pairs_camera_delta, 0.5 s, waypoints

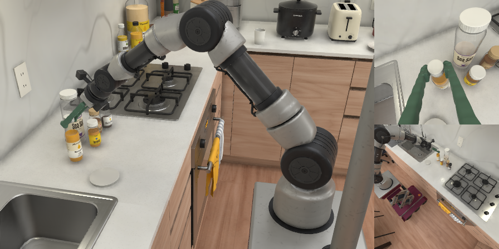R -381 -14 1258, -64 47 61, 42 -46 78, 29. Camera 1686, -1 -87 -50

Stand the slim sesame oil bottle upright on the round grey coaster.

position x=+58 y=-3 z=-66 rotation rx=-0.1 ry=-1.8 rz=-1.4 grip=-11
